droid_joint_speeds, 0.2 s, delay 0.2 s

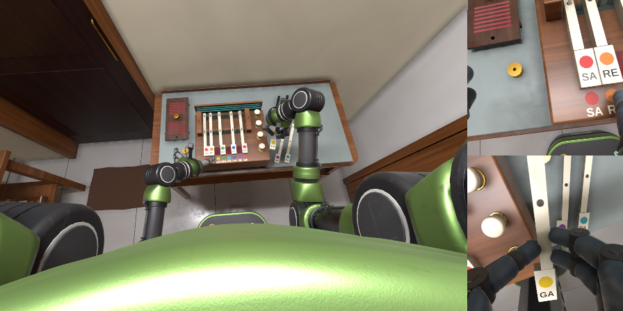R joints 5 -1 114 36 -103 112, 459 -201 177, -1 -8 -100, -26 -96 8, 6, tips 0 -12 144, 12 11 146, -12 11 145. L joints -6 -29 124 39 -68 61, 402 132 139, 64 0 -77, -19 -97 -16, 126, tips 0 76 146, 12 -74 146, -12 -74 146. Torso joints 718. Base. Camera 88 -4 918, 36 -3 -93, -8 -100 0

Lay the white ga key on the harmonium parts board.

[0.42, -0.04, -0.48, -0.03, 0.24, -0.60, 1.00, 0.000, 0.000, 0.000, 0.000, 0.000, 0.000, 0.000, 0.000, 0.000, 0.00, 0.00, 0.00, 0.00, 0.00, 0.00, 0.00, 0.000, 0.000, 0.000, 0.000, 0.000, 0.000, 0.000, 0.000, 0.000, 0.000, 0.000, 0.000, 0.00]
